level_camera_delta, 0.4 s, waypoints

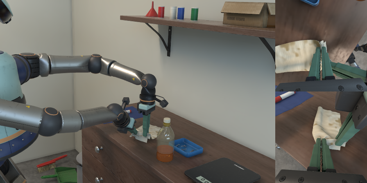R 1 543 1263, 33 63 70, 91 -1 -42, 3. L 53 545 1254, -1 100 -1, -49 -1 -87, 3. Camera 581, 1 28 96, 100 -3 0

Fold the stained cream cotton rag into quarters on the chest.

R503473498500501500503 L504474497500500500497
